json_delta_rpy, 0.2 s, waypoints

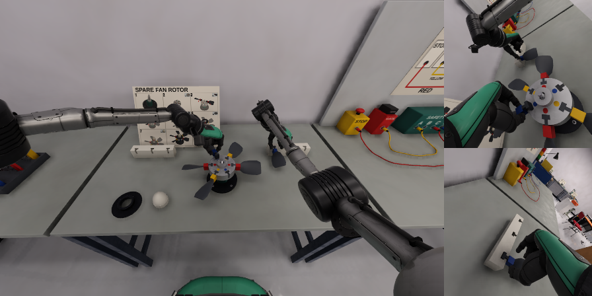R 619 -252 75, 0 0 -100, 2 -100 0, 19, tips 15 23 124, 15 71 125, 7 43 74, -10 40 66, -21 39 59. L 543 32 119, 5 1 -100, -50 87 -1, 3, tips 15 -34 124, 16 -59 125, 7 -45 63, -10 -42 56, -22 -42 51. Base. Head 0 39. Camera 118 0 537, 73 0 -68, 0 -100 0

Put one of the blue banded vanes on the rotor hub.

{"right": {"thumb": {"thumb_x": 0.0, "thumb_y": -0.5, "thumb_z": 0.0}, "index": {"index_x": -0.1, "index_y": -1.0, "index_z": -0.1}, "middle": {"middle_x": 0.0, "middle_y": 0.1, "middle_z": -0.1}, "ring": {"ring_x": -0.1, "ring_y": -0.2, "ring_z": -0.1}, "little": {"little_x": 0.0, "little_y": 0.0, "little_z": -0.4}}, "left": {"position": {"x": 0.2, "y": -0.1, "z": -1.4}, "grip": 0.00, "thumb": {"thumb_x": 4.0, "thumb_y": -32.1, "thumb_z": -15.5}, "index": {"index_x": 6.8, "index_y": 31.8, "index_z": -17.5}, "ring": {"ring_x": -0.1, "ring_y": -0.2, "ring_z": -0.1}, "little": {"little_x": 0.3, "little_y": 0.0, "little_z": -0.1}}, "base": {"forward": 0.0, "left": 0.1, "turn_left": 0.0}}
